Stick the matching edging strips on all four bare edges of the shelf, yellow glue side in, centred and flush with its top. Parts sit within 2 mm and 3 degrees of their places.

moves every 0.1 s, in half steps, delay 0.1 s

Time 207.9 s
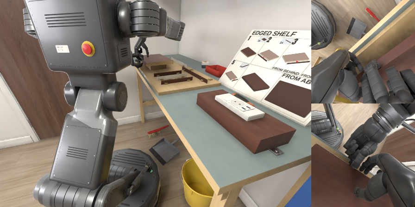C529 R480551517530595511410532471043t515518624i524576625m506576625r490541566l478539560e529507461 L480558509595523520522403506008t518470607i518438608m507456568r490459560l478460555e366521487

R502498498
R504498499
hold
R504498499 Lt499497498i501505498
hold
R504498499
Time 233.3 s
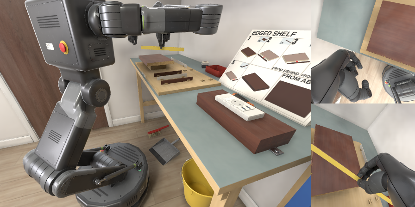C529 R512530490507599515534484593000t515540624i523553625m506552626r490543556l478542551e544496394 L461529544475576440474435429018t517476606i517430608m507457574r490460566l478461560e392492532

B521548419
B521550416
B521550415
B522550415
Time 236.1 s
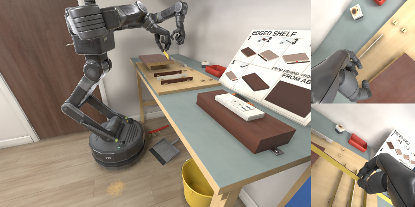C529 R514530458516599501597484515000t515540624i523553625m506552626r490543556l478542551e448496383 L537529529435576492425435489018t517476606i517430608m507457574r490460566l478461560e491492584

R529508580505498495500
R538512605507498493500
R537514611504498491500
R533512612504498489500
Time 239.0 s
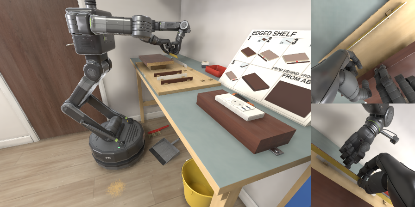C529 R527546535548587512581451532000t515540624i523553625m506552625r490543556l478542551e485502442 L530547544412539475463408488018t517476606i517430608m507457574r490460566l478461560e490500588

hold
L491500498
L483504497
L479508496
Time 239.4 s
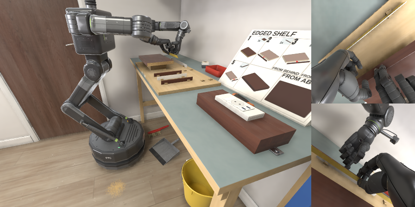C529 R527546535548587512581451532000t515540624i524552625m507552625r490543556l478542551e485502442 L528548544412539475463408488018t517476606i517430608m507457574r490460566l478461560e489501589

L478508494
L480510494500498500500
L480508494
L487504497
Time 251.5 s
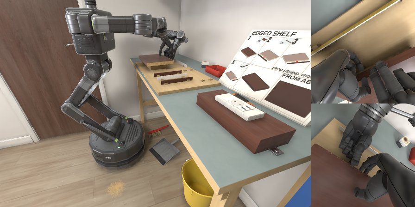C529 R518552533468595495590532529043t515518624i523576625m506576625r490541566l479539559e486499451 L519558542411520459483402489012t518472607i519435608m507455564r489457557l478458551e485511595

Lr500501503l501501504
R495496497 Lt499500500i499500500m500500506r501503504l500500505
Lm500501505r501502504l501501504
Lm500501504l501501504
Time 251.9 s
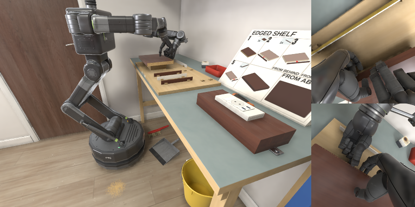C529 R517552533468595496590532529043t515518624i523576625m506576625r490541566l479539559e486499451 L519558542411520459483402489013t518473606i518434608m507456571r490460561l478460556e485511595

Ri500499500 Lm500501503r500500502
Lr500500502l500500502
Rm500498500
R496498499498500502500 Lr500499501
R498498498498500509500 Lr500499501
R500496498495500515500
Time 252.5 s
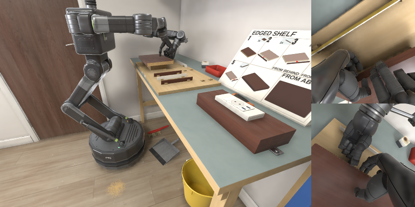C529 R517551533467594495590533529044t515518624i524576626m506576625r490541566l479539559e486498452 L519558542411520459483402489012t517473606i518434608m507457574r490460565l478461559e485511595

R498496498494500520500
R498496498493500518500i500498500
R496498499497500513500m499497500
hold
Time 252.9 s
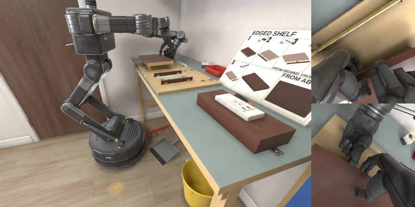C529 R518551533458590492586543527044t515518624i524577626m507577625r490541566l479539559e486498456 L519558542411520459483402489012t517473606i518434608m507457574r490460566l478461560e485511595

hold
Ri500497499m500496499
Rm500495499
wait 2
R498490500i500497500 L507496503
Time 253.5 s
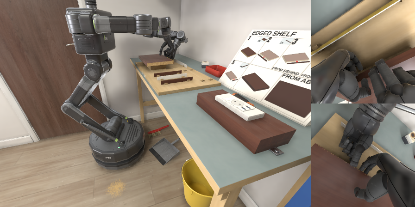C529 R518551533455589491585545527044t515518624i524576625m506576625r490541566l479539559e486498457 L519558542411520459483402489012t517473606i518434608m507457574r490460566l478461560e485511595

R504478501 L514490507
R507462496500502500500m500495499 L518478509501500496500
R509452484500504502500 L516466507502500491500
R512452459499512506500i500501500m500501500 L515452503504502489500e506464499
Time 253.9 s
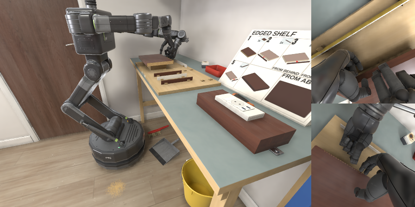C529 R519546533455589492585545526040t515518624i524573625m506572625r490541566l479539559e486495457 L522555544411521459481402489012t517473606i518434608m507457574r490460566l478461560e486509594

R517458433498520513500i500502500m500503500 L514444497505504485500t500499500
R523472401499532516500m500504501 L513434483504510479500t500497499i500503499m500500499
R526488376500540520500 L510430471501516473500t500498500i500501500m500499500
R524496360501546524500 L509432453496524468500t500498499i500502499m500500499
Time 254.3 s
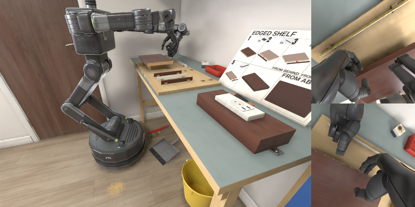C529 R523540519447585499584553513043t515518624i524575625m506575625r490541566l479539559e486493446 L525545543413532463470405488010t517471606i518435607m507457574r490460566l478461560e487501594

R523498352502548528500 L508436437491530465500t500500501i500500501m500500501
R515498346504552528500 L506446421486538462500
R507498347508554527500 L507456413484544460500
R500494341510558529500 L507468405483548457500e517476452
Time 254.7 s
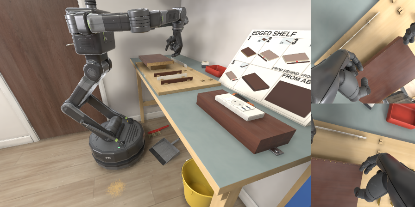C529 R527539492436574520573567487043t515518624i524575625m506576625r490541566l479539559e482496426 L527535531417551479447415502009t517471607i518435608m507457575r490460566l478461560e489495589

R493488338512558530500 L506478401483550457500e514480450
R483486338516560529500 L502486402481550459500i500500499e511490453
R476484342521562530500 L497494405481550459500t500500499e510498457
R469484349523564530500 L493498406482550461500e506500462
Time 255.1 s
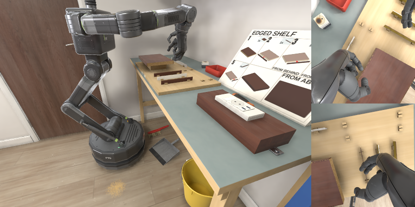C529 R527537461438558553549581470043t515518624i524575625m506576625r490541566l479539559e471499405 L529532513430572499432434532010t517471607i518435608m507457575r490460566l478461560e492492580

R466482354526564529500 L491504406482550461500
R456482356531568530500 L487510405481550459500
R452480367532564526500 L482512404479550459500
R464486415522542518500 L477520407480550461500
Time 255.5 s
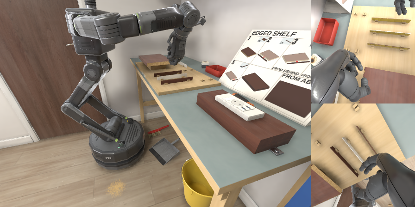C529 R522534437456537582521593470043t515518624i524575625m506576625r490541566l479539559e459502391 L528533497450586509433455559010t517471606i518435607m507457575r490460566l478461560e493493574

L474528405480550461500
R496496503 L474534411480548461500e501526467
R501498506498500500500 L475540419483544465500
L470544424483540467500
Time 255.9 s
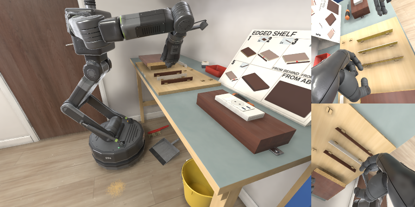C529 R519532426469525592509597476043t515518624i524575625m506576625r490541566l479539559e451503385 L524540477481598509451483585010t517471606i518435607m507457575r490460566l478461560e493499566

L467548431486536470500
L475552448487526478500
R496496503 L486550470491516487500
L494536491
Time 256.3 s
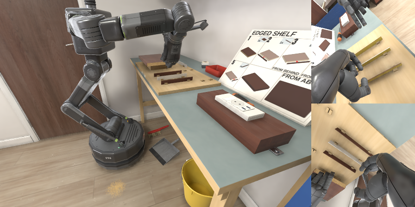C529 R519532425470526592508597476043t515518624i524575625m506576625r490541566l479539559e451503385 L520548465499600503468496595010t517471606i518435607m507457575r490460566l478461560e493505563

hold
L498500502
hold
hold
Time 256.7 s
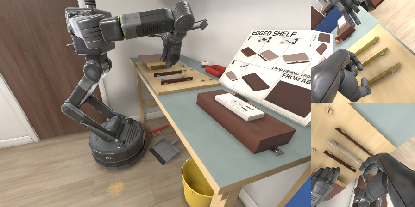C529 R519532426470526592509597476043t515518624i524575625m506576625r490541566l479539559e451503385 L520553463501600502470499596010t517471606i518435607m507457575r490460566l478461560e492508562

hold
hold
R499498506 L499498506
hold
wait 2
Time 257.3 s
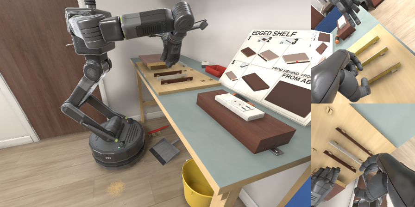C529 R519532426470526592508597476043t515518624i524575625m506576625r490541566l479539559e451503385 L520553464501600501470499596010t517471606i518435607m507457575r490460566l478461560e492508563

Li500500501
Lt501503504i499496505m499500503
Lt501512513i500483515m499497519
Lt500526518i502469517m498476542
Lt499534513i504468510m500445545
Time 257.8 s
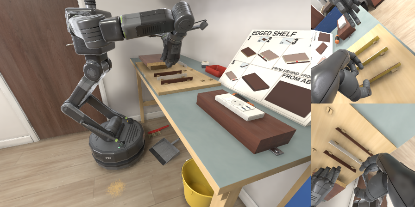C529 R519532426470526592508597476043t515518624i524575625m506576625r490541566l479539559e451503385 L520553464501600502470499596034t518483619i517416624m505453598r490460566l478461560e492508563

Lt500526504i506478500m501448528
Lt498516498i505491498m502466507
Lm501483499
Lt498504499m500491500
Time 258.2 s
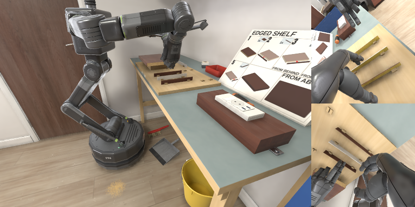C529 R519532426470526592508597476043t515518624i524575625m506576625r490541566l479539559e451503385 L520553464501600502470499596096t516511623i523398625m506399625r490460566l478461560e492508563

hold
Rt500498501i499503501m500498499
Rt500491501i498511502m499485491
Rt500481501i496518501m499472474
Rt501477499i495524498m500472462
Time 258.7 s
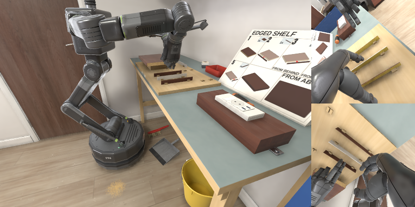C529 R519532426470526592508597476047t515512625i523583627m505566620r490541566l479539559e451503385 L520553464501600502470499596096t515513623i524398625m506394626r490460566l478461560e492508563

Rt500479497i494517497m501486465
Ri495511497m501495476
Rm500499489
Rm500499495
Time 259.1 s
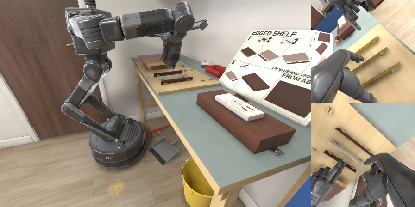C529 R519532426470526592508597476071t515489623i516605624m506544578r490541566l479539559e451503385 L520553464501600502470499596096t515513623i524398625m506394626r490460566l478461560e492508563

hold
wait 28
L499502504t500495502i500499500m500501500
L499506504t500488502i500505500m500507500
L499512504t500484501i500510500m500512500
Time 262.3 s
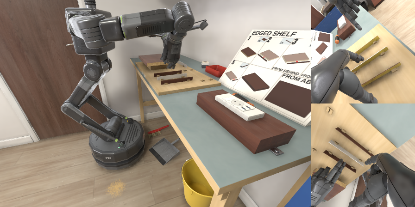C529 R519532426470526592508597476072t515488623i515606624m506543575r490541566l479539559e451503385 L520554464501600502470499596096t515510624i524398626m506394626r490460566l478461560e492509563

L498512502i500510500m500511500
L500512502t500491500i500510500m500511500
L500510502t500489500i500510500m500512500
L500514500t500486500i500510500m500512500
